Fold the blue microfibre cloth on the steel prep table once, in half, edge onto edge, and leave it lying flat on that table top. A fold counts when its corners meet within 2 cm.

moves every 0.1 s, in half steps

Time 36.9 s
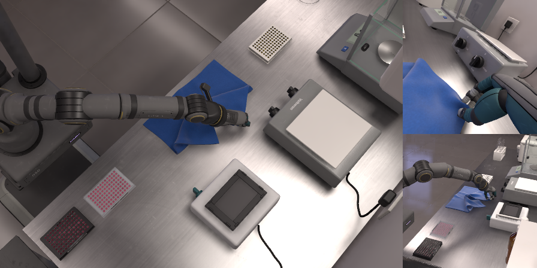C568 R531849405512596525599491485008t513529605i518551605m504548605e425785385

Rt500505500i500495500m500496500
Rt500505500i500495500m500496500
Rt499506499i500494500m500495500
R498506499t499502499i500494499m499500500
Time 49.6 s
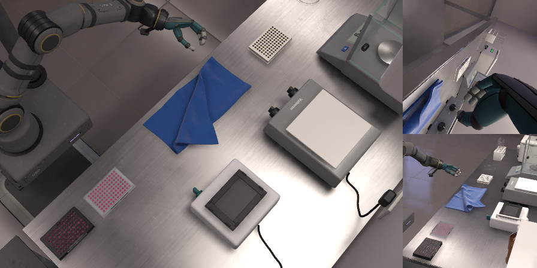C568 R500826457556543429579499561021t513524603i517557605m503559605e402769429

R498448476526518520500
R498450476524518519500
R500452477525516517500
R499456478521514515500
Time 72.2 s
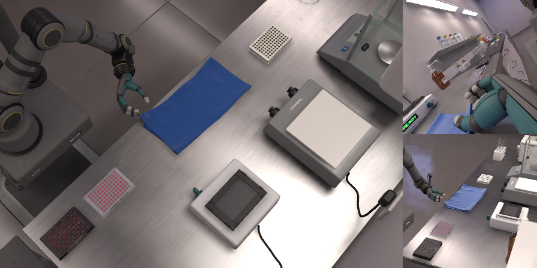C568 R461839413576510436435499424034t513516604i517562605m504563606e401774436

R493484505
hold
R498494499502500501500
hold
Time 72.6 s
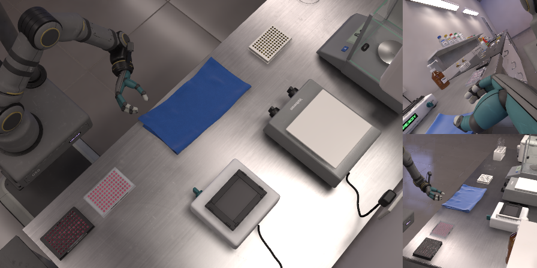C568 R461838413576512436436498423034t513516604i517562605m504563606e400772435

hold
hold
R506494494504500505500t500498500i500502500m500502500
R513490489508500510500t500492500i500508500m500508500
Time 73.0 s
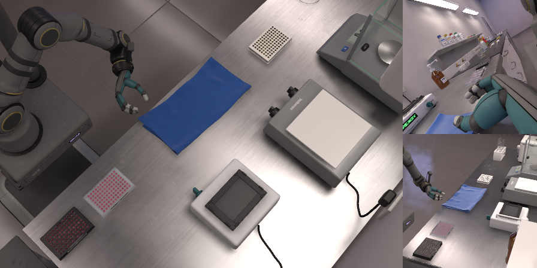C568 R461837413576514436436499423035t513515604i517563605m504563606e400772434

R522486483513500514500t500487500i500513500m500513500
R527484478515502518500t500483500i500517500m500517500
R530480476517502522500t500484500i500515500m500515500
R533480475519502523500i500510500
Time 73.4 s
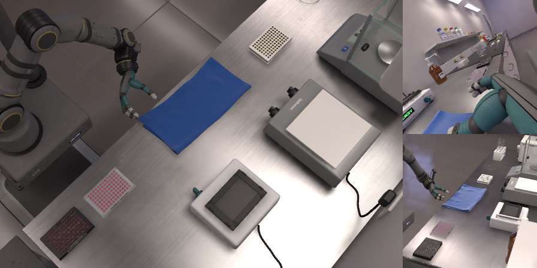C568 R464836411574524437435498424067t513500605i517580606m504580606e400768430

R536480475521502524500
R538482474523502525500
R542484471523502528500
R543486470525502529500
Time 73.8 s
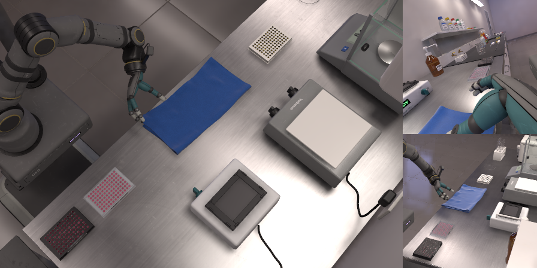C568 R471834407567544440434498425077t513494604i518584605m504584606e401765425

R544490468525502529500
R544494468525502529500
R544500468526502531500
R544504468526502531500
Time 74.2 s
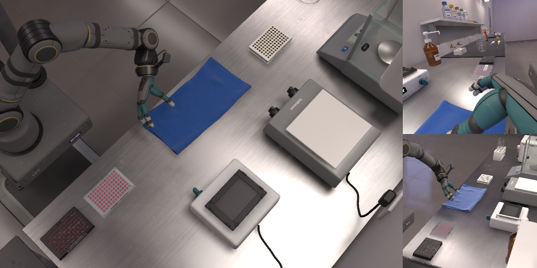C568 R476834404559560445434498425077t513494604i518584605m504584606e404764419

R544508468526502531500
R545512471525500529500
R544516472525500529500
R542518471524502526500
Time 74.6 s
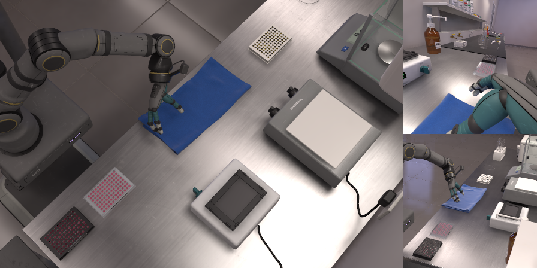C568 R483837399546577455433496426077t513494604i518584605m504584606e409767415

R539518472524502526500
R538520474523502525500
R535520476521502524500
R531520479517502522500
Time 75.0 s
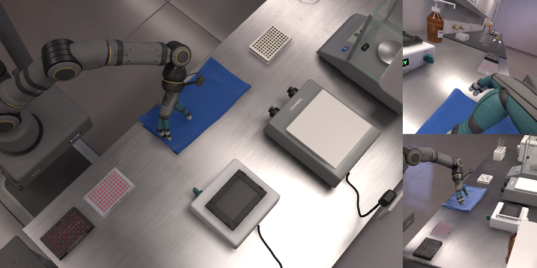C568 R488840397535586463433496426077t513494604i518584605m504584606e416773412

R527518481517500519500
R523516484514500515500
R517512487510500511500
hold
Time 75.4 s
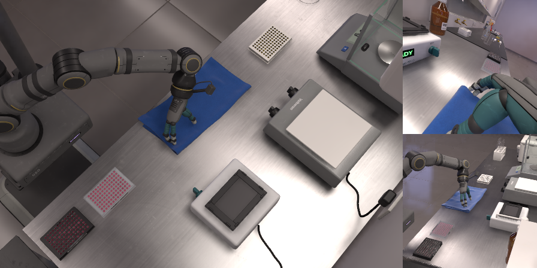C568 R491843395526592470433495426077t513494604i518584605m504584606e421779409

hold
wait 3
R498502499
R498506499499502502500
R498510499
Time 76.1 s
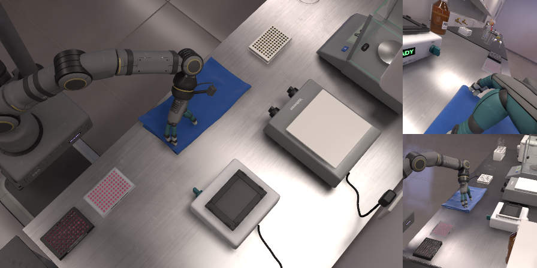C568 R492844394525592471433495426077t513494604i518584605m504584606e422781409

R498512499
R498512499
R498512499
R500510500
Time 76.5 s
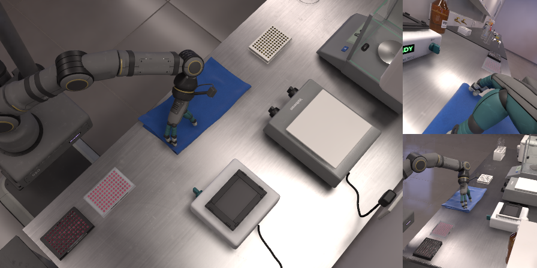C568 R492846394524592470432494427077t513494604i518584605m504584606e422782409

R500508500
hold
R498504499
R499504497
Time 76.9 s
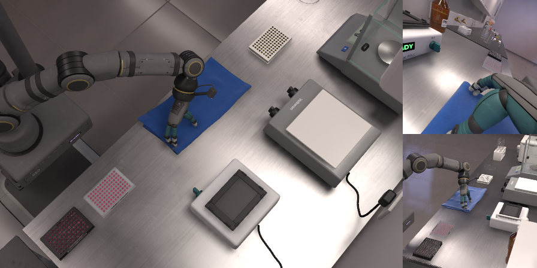C568 R492847395524592470432494427077t513494604i518584605m504584606e423782409

R499504497
R499504497
R498504499
R498504499
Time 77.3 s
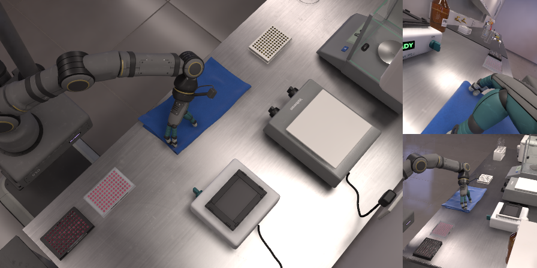C568 R492848395524592470432494427078t513494604i518584605m504584606e423783409

R498504499
R499498497m499501499
R499498497
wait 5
R499500497m500500501
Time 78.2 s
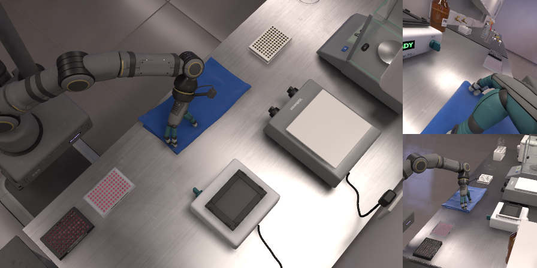C568 R492848395524592470432494427078t513494604i518584605m503585605e423783409

R503500495
R504500493t499501501
R504500493
R504500493
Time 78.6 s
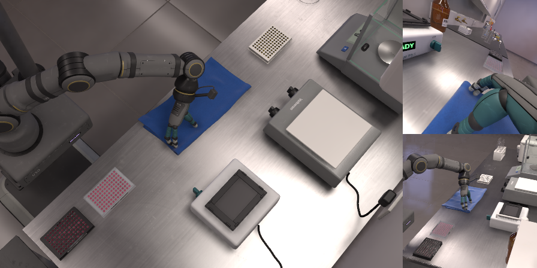C568 R492848394524592470432494427078t512494605i518584605m503584606e423783409

R504500493498500499500
R507500492
hold
R505502491
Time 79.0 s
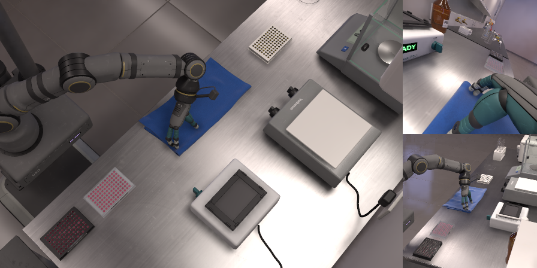C568 R493848393524592470432494427077t512495605i518584605m503585606e424784409

R504500493t501500500
R504500493
Rt501499499
Rt500499500
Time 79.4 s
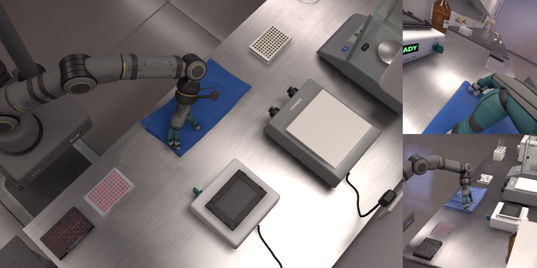C568 R494848393525592470432494427077t513495605i518584605m503585606e424785409

Rt500505501i500496501m500498500
Rt500510502i500493501m500496500
Rt500509502i500494501m500497500
Rt500505501i500497500
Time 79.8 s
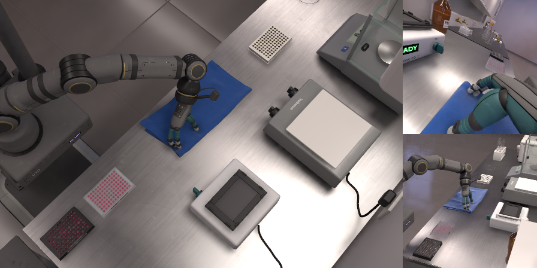C568 R494848392525592470432494427067t513501606i517578607m503582605e424785409

hold
R499498497t500499500i500502500
R502496497t500498499
R503490495t500497499i500503499m500501500
R503482495t500497499
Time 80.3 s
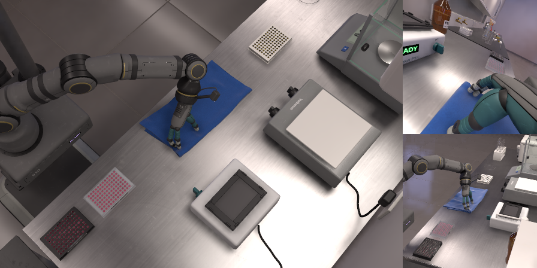C568 R494848392524592470432494427069t513500606i518580606m503582605e424785409

R501474494t500497499
R500476496
Rt500496499i500503500m500501500
R498498499
